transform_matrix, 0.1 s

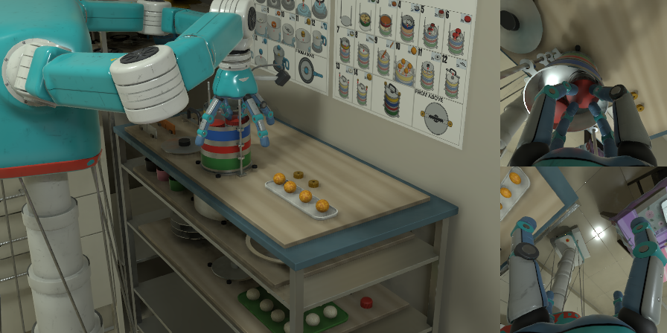R 364 -333 289, 0 0 -100, -92 -40 0, 126, tips 0 -83 117, 83 0 117, 0 83 117, -83 0 117. L 486 163 152, 1 0 -100, 90 43 1, 26, tips 0 20 123, 20 0 123, 0 -20 123, -20 0 123. Base. Camera 63 -1543 750, 24 89 -39, 96 -27 -2
right matrix: 0.396 -0.918 0.000 0.364 -0.918 -0.396 -0.004 -0.333 0.004 0.002 -1.000 0.289; gripper: 0.126; thumb: 0.000 -0.083 0.117; index: 0.083 0.000 0.117; middle: 0.000 0.083 0.117; ring: -0.083 0.000 0.117
left matrix: -0.428 0.904 0.007 0.486 0.904 0.428 0.004 0.163 0.001 0.008 -1.000 0.152; gripper: 0.026; thumb: 0.000 0.020 0.123; index: 0.020 0.000 0.123; middle: 0.000 -0.020 0.123; ring: -0.020 0.000 0.123
base: 0.000 0.000 0.000

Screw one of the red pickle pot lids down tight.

right matrix: 0.396 -0.918 -0.001 0.365 -0.918 -0.396 -0.004 -0.333 0.004 0.003 -1.000 0.289
left matrix: 0.038 0.999 0.003 0.487 0.999 -0.038 0.012 0.164 0.012 0.003 -1.000 0.145; gripper: 0.028; index: 0.021 0.000 0.123; middle: 0.000 -0.022 0.124; ring: -0.022 0.000 0.124
